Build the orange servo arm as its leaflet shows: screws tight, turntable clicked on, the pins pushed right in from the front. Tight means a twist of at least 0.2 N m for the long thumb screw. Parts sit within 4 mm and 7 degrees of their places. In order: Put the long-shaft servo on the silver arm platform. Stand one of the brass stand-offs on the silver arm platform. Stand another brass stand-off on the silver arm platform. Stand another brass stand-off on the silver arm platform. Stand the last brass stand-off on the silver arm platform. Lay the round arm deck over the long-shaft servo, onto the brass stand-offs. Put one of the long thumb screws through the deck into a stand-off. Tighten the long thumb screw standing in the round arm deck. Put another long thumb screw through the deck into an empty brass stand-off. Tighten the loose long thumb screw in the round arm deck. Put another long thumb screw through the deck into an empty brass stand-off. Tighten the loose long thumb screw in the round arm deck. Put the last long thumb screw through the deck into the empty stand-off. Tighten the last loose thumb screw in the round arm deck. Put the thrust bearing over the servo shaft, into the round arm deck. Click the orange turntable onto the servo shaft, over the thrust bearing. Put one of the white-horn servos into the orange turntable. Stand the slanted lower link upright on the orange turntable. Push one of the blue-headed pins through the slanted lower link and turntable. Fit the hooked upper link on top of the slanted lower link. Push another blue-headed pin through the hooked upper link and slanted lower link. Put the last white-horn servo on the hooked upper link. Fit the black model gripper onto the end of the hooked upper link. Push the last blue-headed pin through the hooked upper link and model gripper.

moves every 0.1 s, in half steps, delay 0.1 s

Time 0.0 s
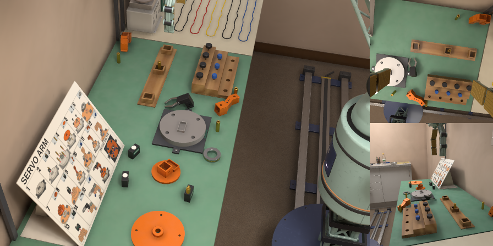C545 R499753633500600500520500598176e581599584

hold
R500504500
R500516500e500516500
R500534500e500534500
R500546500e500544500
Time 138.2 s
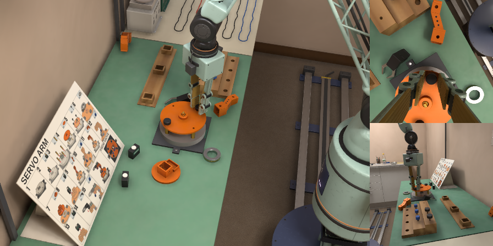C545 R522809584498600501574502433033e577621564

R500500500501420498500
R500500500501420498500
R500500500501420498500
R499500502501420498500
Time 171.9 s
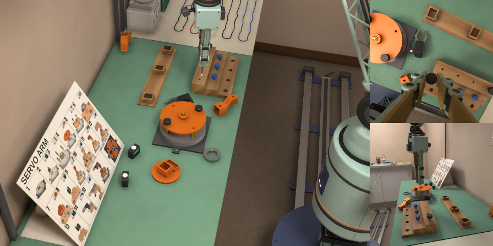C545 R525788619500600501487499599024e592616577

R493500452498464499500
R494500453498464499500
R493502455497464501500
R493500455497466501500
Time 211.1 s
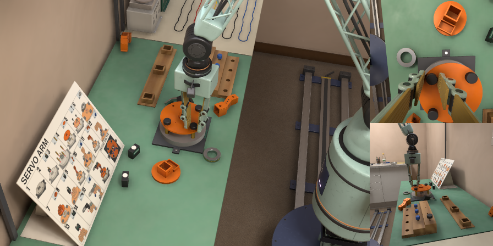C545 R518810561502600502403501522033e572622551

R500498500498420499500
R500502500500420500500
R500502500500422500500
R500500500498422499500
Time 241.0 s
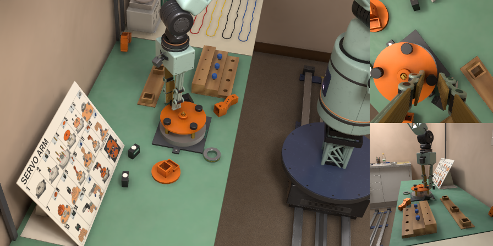C545 R499809588499600500434499575034e580644621

R500500500501420498500
R503500499501420498500
R502502501500420500500
R502500501500420500500
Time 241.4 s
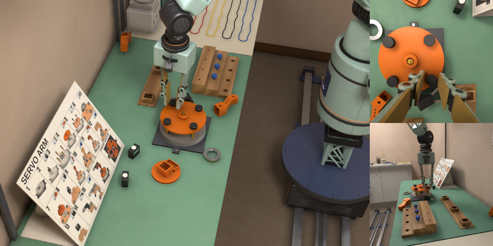C545 R500809588499600500403499524034e580644621

R500500500502420501500
R498500499502420501500
R498498499500420500500
R498500499500420500500
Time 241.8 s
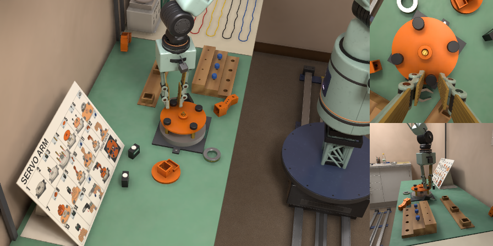C545 R500809588499600500407499463034e580644621

R500500500500420500500
R503500499500420500500
R500500500500420500500
R500502500502420501500
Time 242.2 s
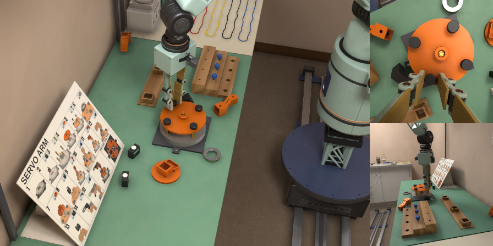C545 R500809588499600500446499416034e580644621

R499502502502422501500
R500500500500420500481
R499500502500432500500
R500500500500454500500
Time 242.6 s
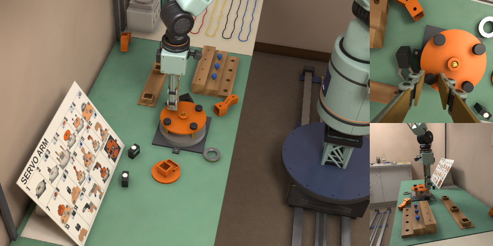C545 R499809588499600500503500400033e580644621

R501500498500476500500
R500500496500492500500
hold
R499500497500500500500
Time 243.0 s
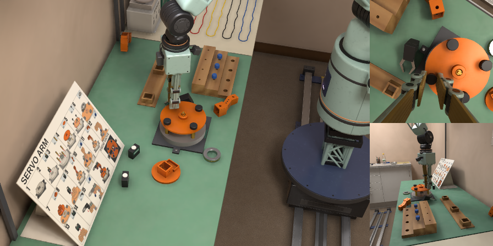C545 R499809589499600500519500402024e580644621

hold
hold
R500500496500536500500
R500500496500570500500
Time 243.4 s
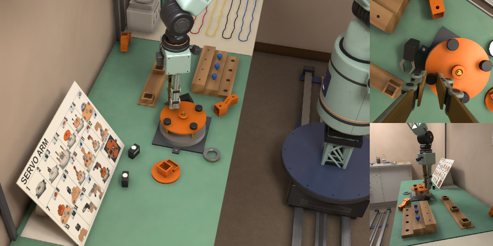C545 R499809589499600500517500401024e580644621

R500500496500582500500
R500500496497582501500
R500500496497582501500
R499500494498582499500
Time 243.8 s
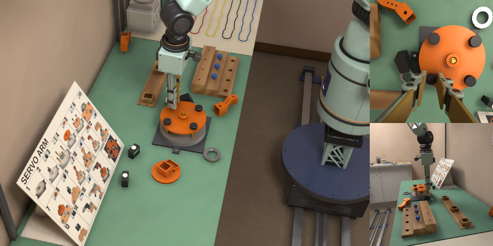C545 R500809589499600500458500409024e580644621

R499500494498582499500
R499500494497584501500
R500500496497584501500
R499500494497582501500
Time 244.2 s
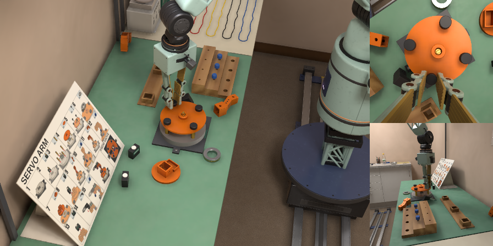C545 R500809589499600501413500451024e579644621

R499500494497582501500
R499500494497582501500
R499500494497584501500
R499500494499584502500
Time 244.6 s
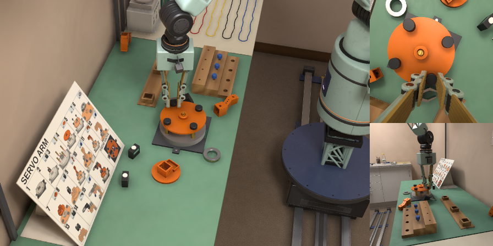C545 R500809588500600501400500510024e579644621

R499500494498582503500
R499500494496582502500
R499500494497582501500
R499500494497582501500
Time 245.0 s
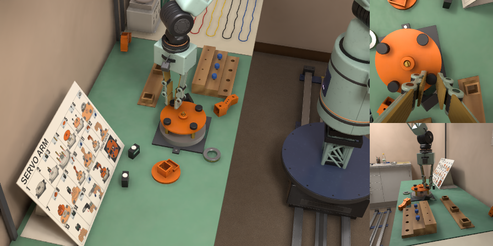C545 R500809588499600500424499566024e579644621

R499500494497582501500
R499500494497584501500
R499500494497584501500
R499500494497582501500
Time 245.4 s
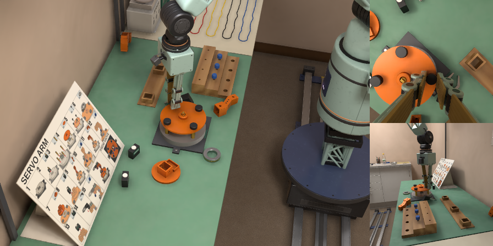C545 R499809588499600501476499597024e580644621

R498500496497582501500
R498498496497582501500
R498500496497582501500
R499500494497584501500
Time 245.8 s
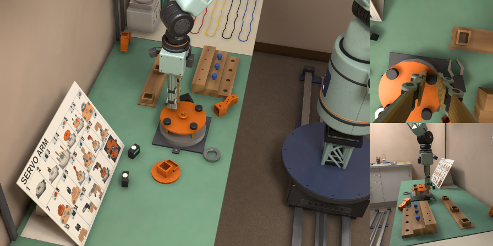C545 R499809588499600501536499593024e579644621

R499500494497584501500
R499500494497582501500
R499500497496582502500
R499500497496582502500
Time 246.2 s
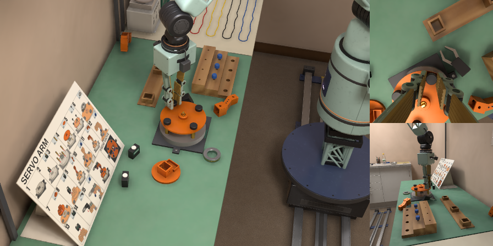C545 R499809588500600501584500555024e579644621

R499500497497584501500
R499500497497584501500
R499500497499582502500
R499500497499582502500
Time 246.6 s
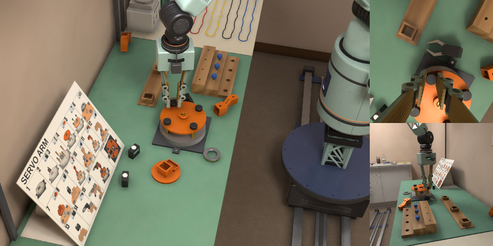C545 R499809588500600500600500496024e579644621

R500498496499582502500
R499498497497582501500
R499498497497582501514
R499498497499570502508
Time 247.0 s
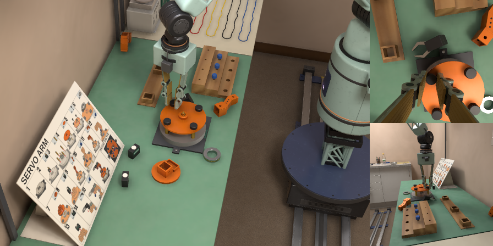C545 R499809589500600500580500440024e579644621

R499498497499550502500
R499498497499528502500
R500500500499512502500
hold
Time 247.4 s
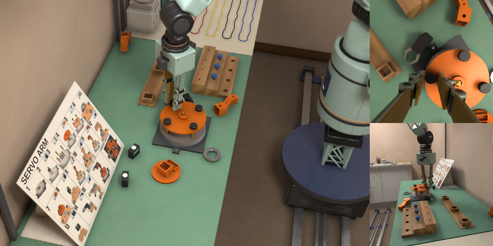C545 R499809588499600500557501418033e580644621

hold
hold
hold
R500500500500466500500
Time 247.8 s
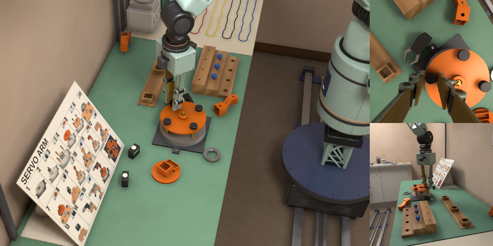C545 R499809588499600500556501417033e580644621

R500500500501432498500
R500500500501420498500
R500500500500418500500
R500500500500420500500
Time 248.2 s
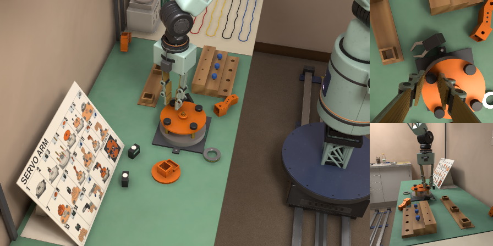C545 R499809588499600500592501460033e579644621

R500500500500420500500
R500502500502420501500
R502500501502420501500
R500498500500420500500
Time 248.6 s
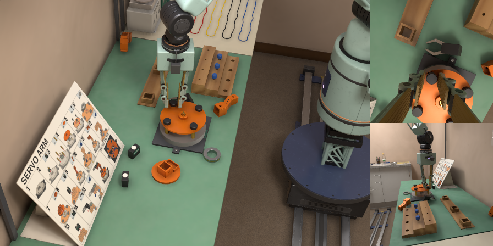C545 R499809588499600500598501520033e580644621

R500500500500420500500
R501500498500420500500
R501500498502420501500
R500500500502420501500
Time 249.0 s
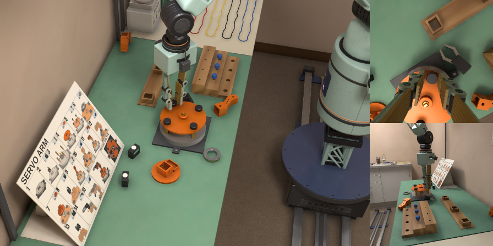C545 R499809588499600500568501573033e580643621

R500500500501420498500
R499500502501420498500
R499500502500420500500
R500498500502420501500
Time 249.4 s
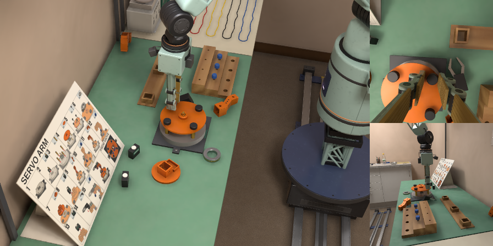C545 R499809588499600500513500599033e579644621

R500500500502420501500
R501500498500420500500
R500500500500420500500
R498500499500422500500
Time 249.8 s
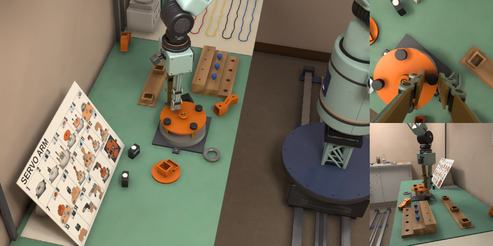C545 R499809588499600500453500588033e580644621

R498500499502420501500
R499500502502420501500
R500500500500420500500
R499500502500420500500
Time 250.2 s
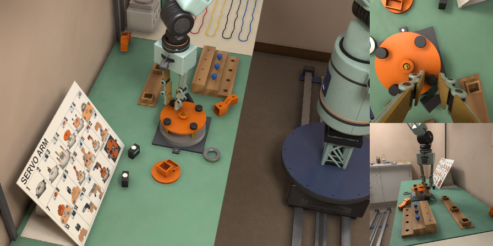C545 R499809588499600500411499545033e580644621

R500500500502420501500
R501500498502420501500
R501500498503420499500
R500502500501420498500
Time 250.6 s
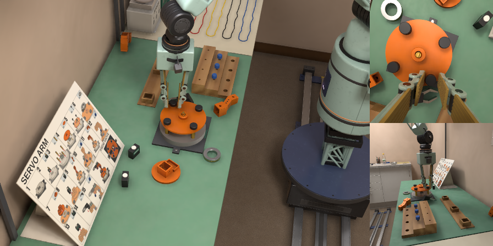C545 R499809588499600500401499485033e580644621

R500500500500422500500
R499500502500420500500
R502500501500420500500
R500502500500420500500
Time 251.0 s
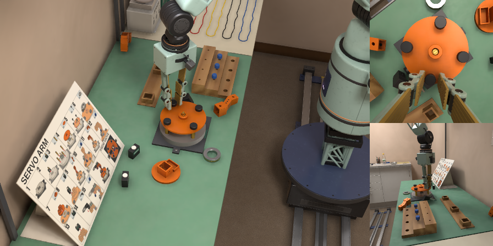C545 R499809588499600500428499431033e579644621

R500500500502420501500
R500498500502420501500
R500500500500420500500
R500500500500420500481
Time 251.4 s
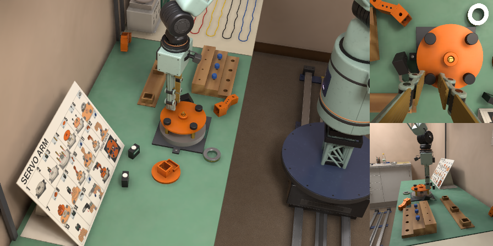C545 R499809588499600500481500402033e579644621

R500500500500434500500
R501500498500454500500
R499498494500474500500
hold
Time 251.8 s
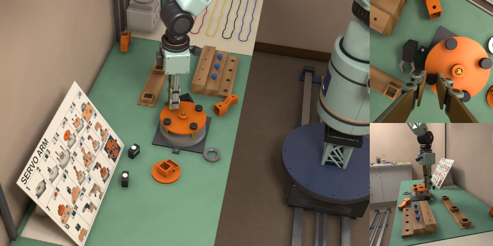C545 R499809589499600500519500402024e579644621

hold
R499498494500506500500
R499498494500534500500
R499498494499566502500
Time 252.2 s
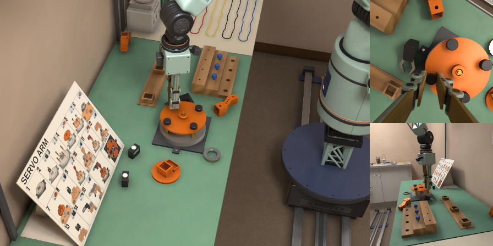C545 R499809589500600500509500400024e579644621

R499500494499580502500
R499500494497582501500
R499500494497584501500
R499500494497584501500
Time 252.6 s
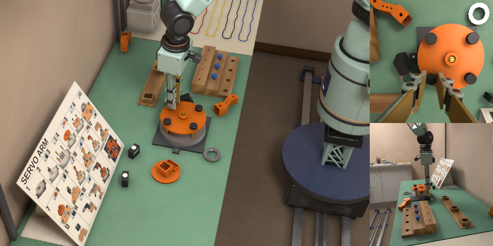C545 R500809589499600501451500413024e579644621

R499500494497582501500
R499500494497582501500
R499500494497582501500
R499500494497582501500
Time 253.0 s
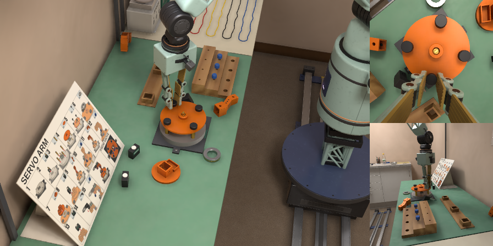C545 R500809588500600501410500457024e579644621

R499500494496584502500
R499498494496584502500
R499498494496582502500
R499498494497582501500
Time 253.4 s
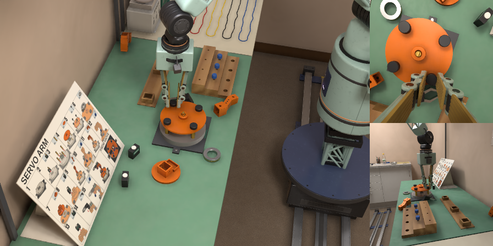C545 R500809588500600501402499518024e579644621

R499498494497582501500
R499500494499582502500
R499498494499582502500
R498498496499584502500
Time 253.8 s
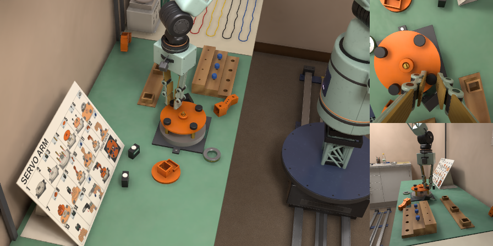C545 R500809588500600501429499571024e579644621

R498498496498584503500
R498498496498582503500
R498498496499582502500
R498498496498582499500
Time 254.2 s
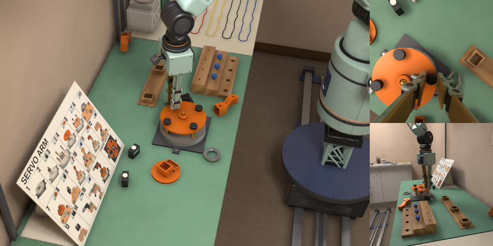C545 R499809588499600501484499599024e579644621

R498498496497582501500
R498498496497584501500
R498496496497584501500
R498496496497582501500
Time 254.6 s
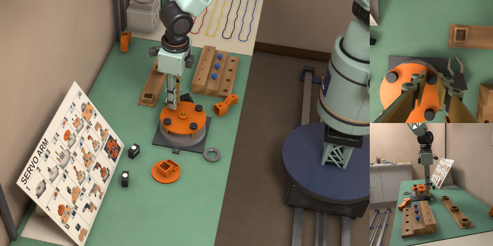C545 R499809588500600501544499590024e579644621

R498496496498582503500
R498498496498582503500
R498498496498582503500
R498498496497582501500
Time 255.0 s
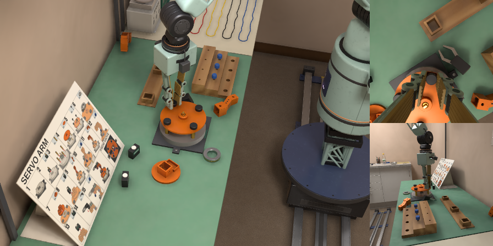C545 R499809588499600501588500548024e579644621

R498498496496584502500
R498498496496584502500
R498498496497582501500
R498498496499582502500
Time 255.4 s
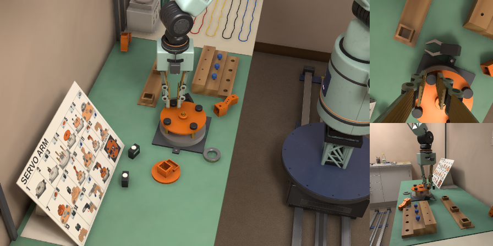C545 R499809588500600501599500489024e579644621

R498498496499582502500
R499498494497584501500
R499498494498584503515
R498498496498570503508
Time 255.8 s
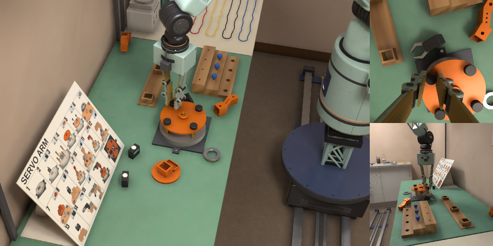C545 R499809589499600501574501433024e579644621

R498498496497548501500
R500500500498528499500
hold
R500500500
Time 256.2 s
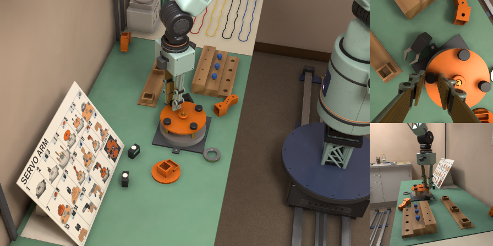C545 R499809588499600500556500417033e579644621

hold
hold
hold
R500500500500466500500
R500500500502432501500
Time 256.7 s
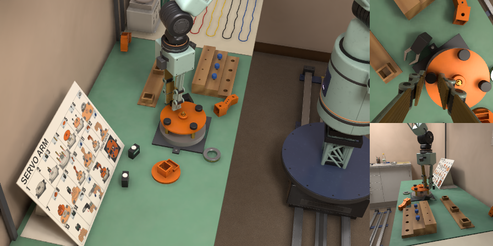C545 R499809588499600500559500419033e579644621

R500500500502420501500
R501498498500420500500
R500498500500420500500
R500500500500420500500
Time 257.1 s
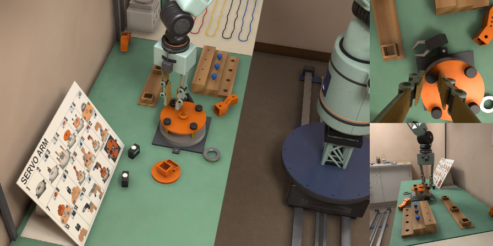C545 R499809588499600500594501467033e580644621

R500500500500420500500
R500500500502420501500
R501500498502420501500
R501500498501420498500
